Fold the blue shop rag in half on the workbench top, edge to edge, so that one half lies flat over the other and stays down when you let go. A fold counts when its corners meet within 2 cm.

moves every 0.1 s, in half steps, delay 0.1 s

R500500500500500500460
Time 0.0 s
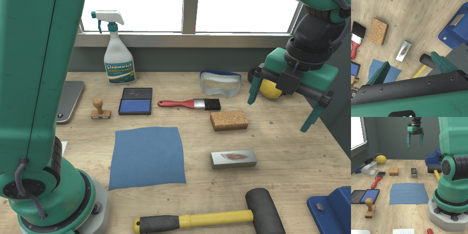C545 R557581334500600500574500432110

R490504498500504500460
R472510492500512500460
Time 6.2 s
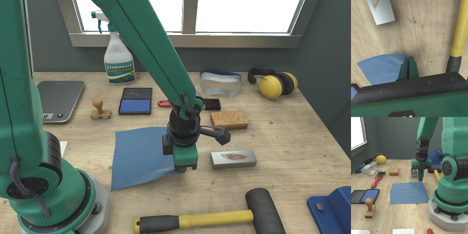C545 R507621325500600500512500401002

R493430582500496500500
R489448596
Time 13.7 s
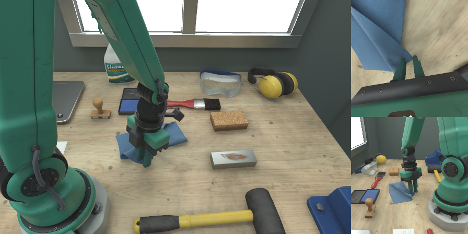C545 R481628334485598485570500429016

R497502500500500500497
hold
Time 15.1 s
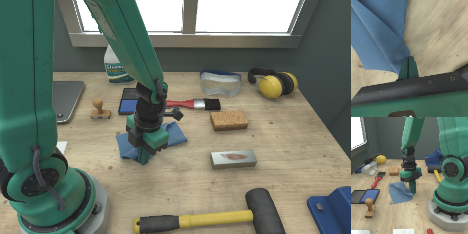C545 R481628334485598485570499429002

hold
hold
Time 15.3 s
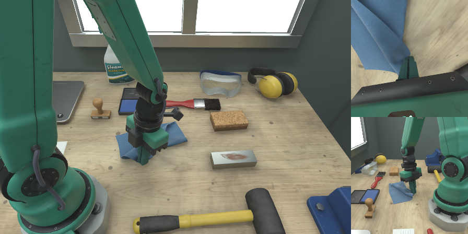C545 R481628334485598485570499429002

R498488501
R497474505
R492456515500498497500
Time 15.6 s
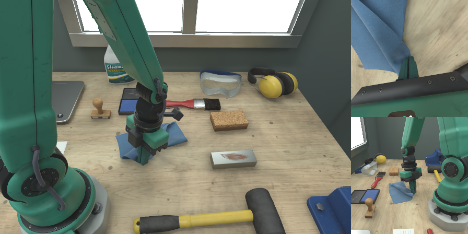C545 R481628334485598485570499429002

R484444524502498496500
R470440541504496492500
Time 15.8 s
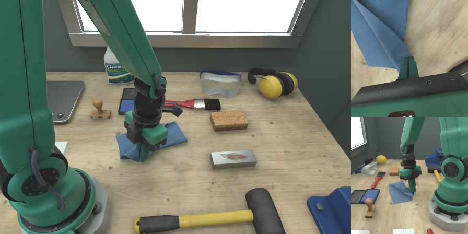C545 R480624335486598485570499429002

R454442554504494489500
R441456566508492488500
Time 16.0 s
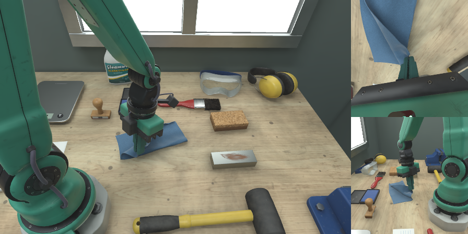C545 R478620338488598485571498430002

R433476570510490487500
R435504568511492488500
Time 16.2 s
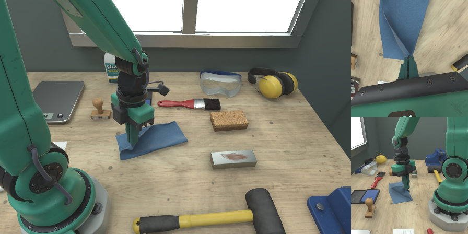C545 R473616344492599487573496431002

R442528562511492491500
R457546545509494495500
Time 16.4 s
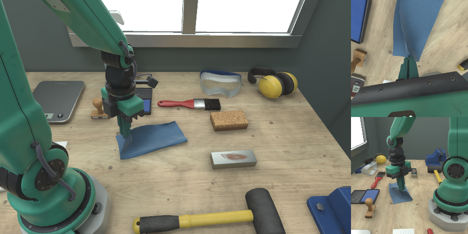C545 R467616349496599489574496433002

R471554530507496496500
R482548516
